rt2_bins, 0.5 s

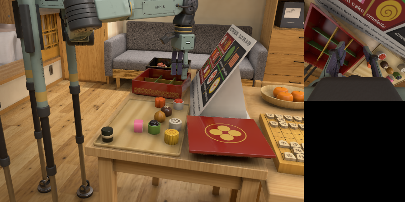R 654 -62 855, 0 1 -100, 56 -83 -1, 52. Base. Camera 751 -1067 1133, -18 91 -37, 98 21 2

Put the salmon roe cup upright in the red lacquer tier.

0 136 44 125 128 127 66 146 128 128 128
